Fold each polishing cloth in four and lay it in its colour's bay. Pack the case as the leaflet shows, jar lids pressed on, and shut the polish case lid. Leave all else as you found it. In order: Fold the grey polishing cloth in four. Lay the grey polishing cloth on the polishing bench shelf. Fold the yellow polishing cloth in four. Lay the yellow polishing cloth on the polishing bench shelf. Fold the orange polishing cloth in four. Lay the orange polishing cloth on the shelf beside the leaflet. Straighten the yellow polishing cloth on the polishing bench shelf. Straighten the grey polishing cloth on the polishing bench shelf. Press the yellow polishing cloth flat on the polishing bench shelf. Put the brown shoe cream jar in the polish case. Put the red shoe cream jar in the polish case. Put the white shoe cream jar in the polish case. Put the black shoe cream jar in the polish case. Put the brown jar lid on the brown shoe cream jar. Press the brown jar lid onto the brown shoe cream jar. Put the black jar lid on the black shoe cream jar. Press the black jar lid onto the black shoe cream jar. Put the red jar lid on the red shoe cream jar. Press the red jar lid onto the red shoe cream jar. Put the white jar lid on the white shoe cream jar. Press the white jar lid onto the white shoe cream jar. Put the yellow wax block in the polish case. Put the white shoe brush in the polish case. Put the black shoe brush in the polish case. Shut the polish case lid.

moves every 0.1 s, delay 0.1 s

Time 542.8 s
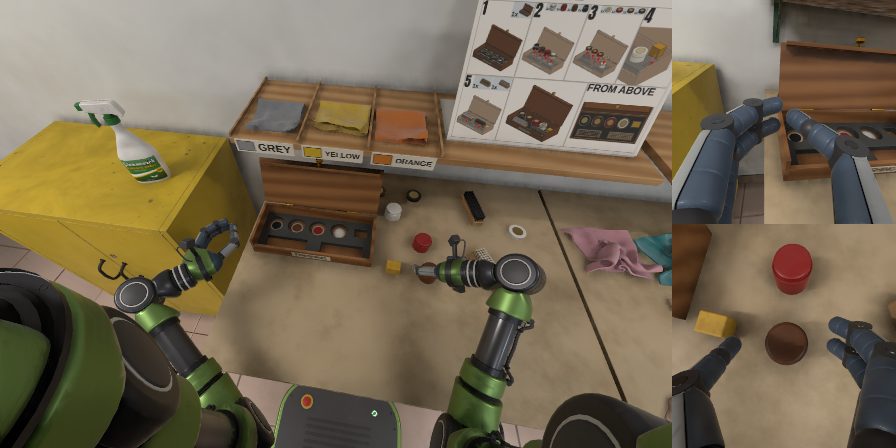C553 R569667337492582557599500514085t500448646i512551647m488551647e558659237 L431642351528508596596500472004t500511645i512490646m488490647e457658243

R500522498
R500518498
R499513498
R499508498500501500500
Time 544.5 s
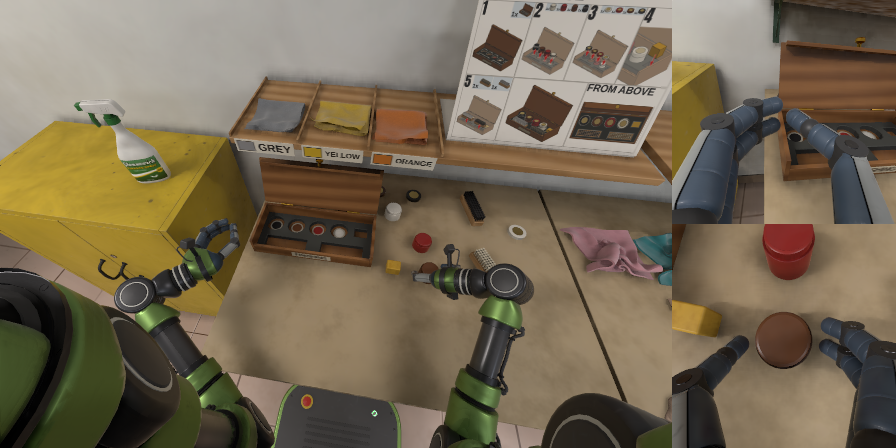C553 R569676336493582557599500512070t500456646i512543647m488543647e557659233 L431642351528508596596500472004t500511645i512490646m488490647e457658243

Rt500505500i500495500m500495500
Rt500505500i500495500m500495500
Rt500505500i500495500m500495500
Rt500505500i500495500m500495500
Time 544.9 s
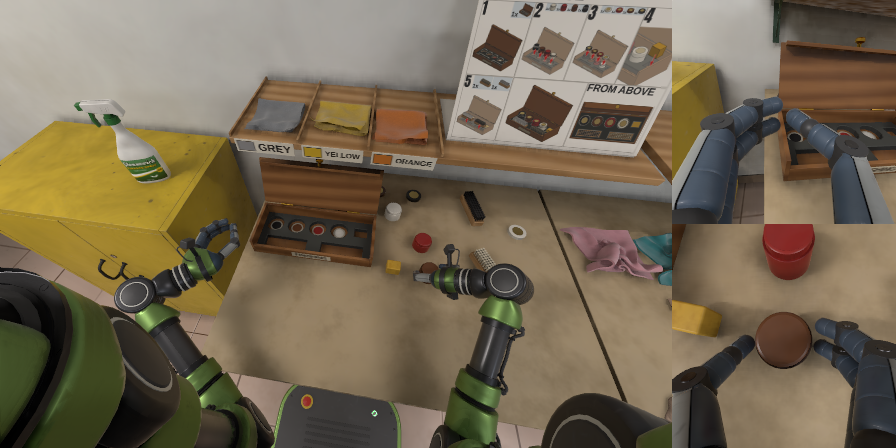C553 R569676336493582557599500512057t500463646i512537647m488536647e557659233 L431642351528508596596500472004t500511645i512490646m488490647e457658243

Rt500505500i500495500m500495500
Rt500505500i500495500m500495500
Rt500501500i500494500m500499500
R500499500t500503499i500498499m500498499
R500495500t500508498i500495499m500494499
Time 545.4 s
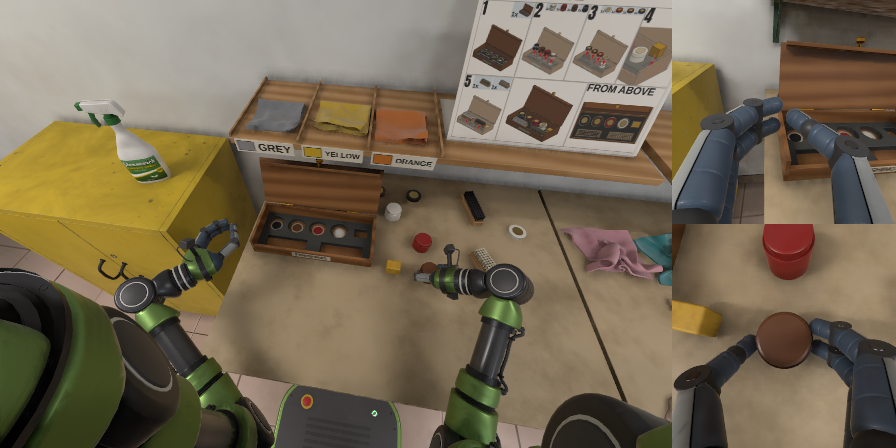C553 R569676336493582557599500512049t500466646i512532647m488533647e557659233 L431642351528508596596500472004t500511645i512490646m488490647e457658243

R499490500t500514497i500492498m500490498
R498484499t500515497i500490498m500489498
R497479499t500514497i500489498m500488498
R497477499
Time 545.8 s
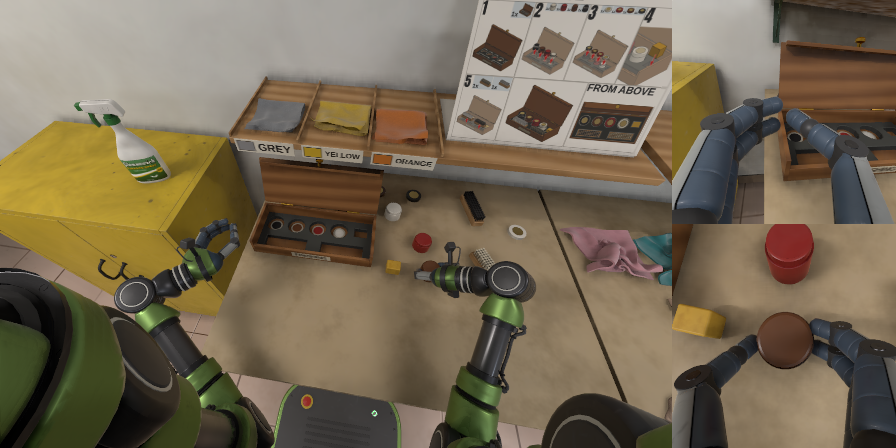C553 R569674336493582557599500512047t500468645i512532647m488532647e557659234 L431642351528508596596500472004t500511645i512490646m488490647e457658243

R498477499
R499480499
R498483499
R491484501500499500500
